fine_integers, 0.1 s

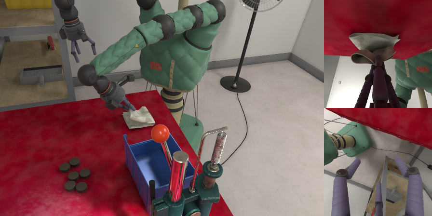R 472 -273 891, -10 18 -98, 99 10 -9, 87. L 579 39 781, -50 41 -76, -25 -91 -32, 5. Camera 1326 480 1442, -74 -30 -60, -42 90 7
47155,-27269,89065,-19845,-21730,-930,8712,57928,3944,78110,-26228,2164,7885,520

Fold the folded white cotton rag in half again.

47151,-27276,89065,-19853,-21734,-917,8710,58073,3725,77540,-26340,2164,7735,0
